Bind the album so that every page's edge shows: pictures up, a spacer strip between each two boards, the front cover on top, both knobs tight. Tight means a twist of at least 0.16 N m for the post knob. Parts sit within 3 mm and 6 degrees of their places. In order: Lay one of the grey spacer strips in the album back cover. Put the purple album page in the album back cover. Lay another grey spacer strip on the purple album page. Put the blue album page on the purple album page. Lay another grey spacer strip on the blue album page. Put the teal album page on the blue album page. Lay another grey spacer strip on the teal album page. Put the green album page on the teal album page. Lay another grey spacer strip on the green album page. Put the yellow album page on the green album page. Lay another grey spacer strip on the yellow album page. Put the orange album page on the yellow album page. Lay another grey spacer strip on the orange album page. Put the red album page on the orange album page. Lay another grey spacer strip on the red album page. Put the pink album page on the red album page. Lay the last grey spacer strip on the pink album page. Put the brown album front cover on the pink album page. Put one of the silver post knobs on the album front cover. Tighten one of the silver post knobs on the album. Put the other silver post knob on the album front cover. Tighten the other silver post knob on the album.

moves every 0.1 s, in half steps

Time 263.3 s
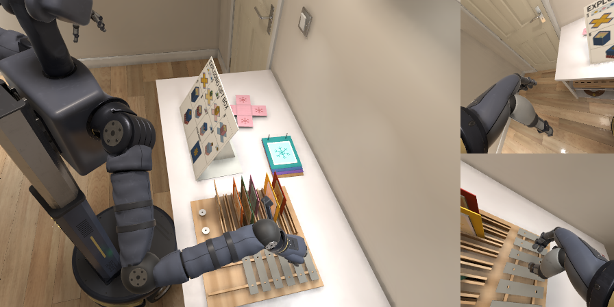C551 R556726335496600505600504506031t515524624i524570625m506570625r490540566l479539560e457687307 L377663523500600500433500426096t515512623i521394624m504394625r487393622l472396602e287619472

R414514463492474488500e390544522
R419524472495480491500e401544533
R427534480496486495500
R444540487499492498500
R460542491500496500500
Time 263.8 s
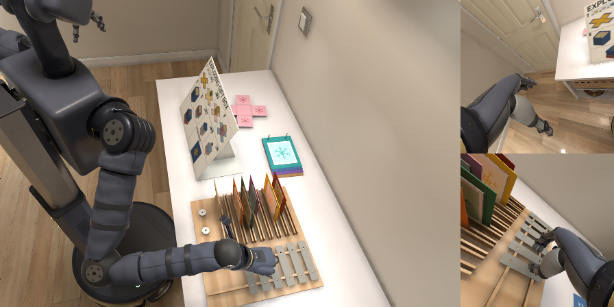C551 R536732328504600501597496522031t515524624i524570625m506570625r490540566l479539560e432694313 L377663523500600500433500426096t515512623i521394624m504394625r487393622l472396602e287619472

R473536493
R480530496
R486522496
R491516497
hold
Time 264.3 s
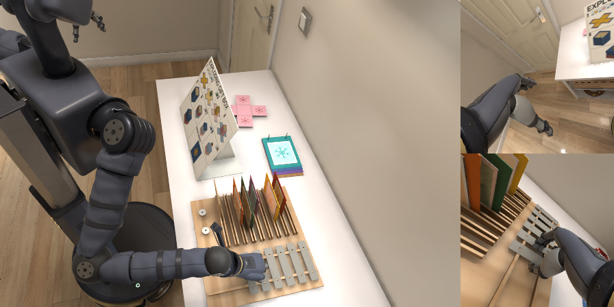C551 R531740326503600501597497523031t515524624i524570625m506570625r490540566l479539560e427696315 L377663523500600500433500426096t515512623i521394624m504394625r487393622l472396602e287619472

hold
R500500500
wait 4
R502502499
R501504498
R501506498
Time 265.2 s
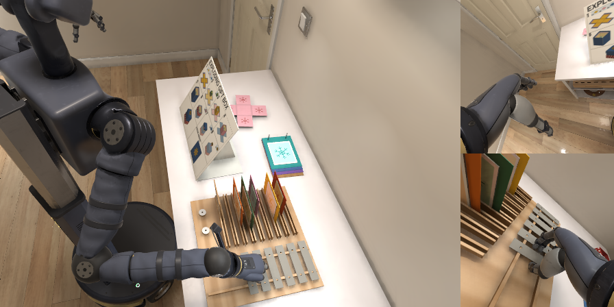C551 R530741326503600501597497523031t515524624i524570625m506570625r490540566l479539560e427696315 L377663523500600500433500426096t515512623i521394624m504394625r487393622l472396602e287619472

R499506498
R498504499
R495502497
R493500498
R495500497
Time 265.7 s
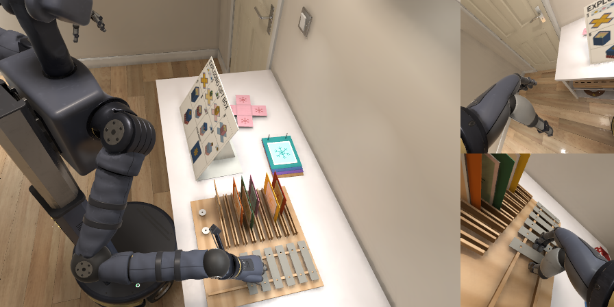C551 R530741325503600501597497523031t515524624i524570625m506570625r490540566l479539560e426696316 L377663523500600500433500426096t515512623i521394624m504394625r487393622l472396602e287619472

R495500497
R498502499
R500504500
R500506500
hold
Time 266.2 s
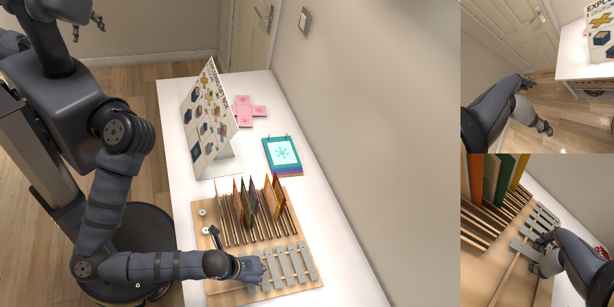C551 R529742325503600501597497523031t515524624i524570625m506570625r490540566l479539560e425696316 L377663523500600500433500426096t515512623i521394624m504394625r487393622l472396602e287619472

R498502501
hold
hold
hold
Rt500506500i500495500m500495500
hold
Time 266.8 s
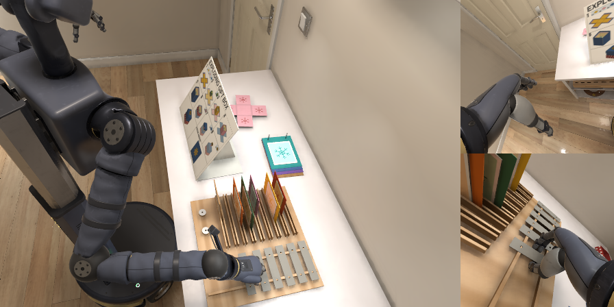C551 R529742325503600501597497523026t515527624i524568626m506568625r490540566l479539560e425696316 L377663523500600500433500426096t515512623i521394624m504394625r487393622l472396602e287619472

Ri500495500m500495500
Rt500501500i500499500m500499500
R500502500t501505499i500497499m500498499r500500499l500500499
Rt501510497i499496498m500497498r500500497l500500497
Ri499496499l501500497
Ri499495499m500496499r500500497
Rr500500497l501501497
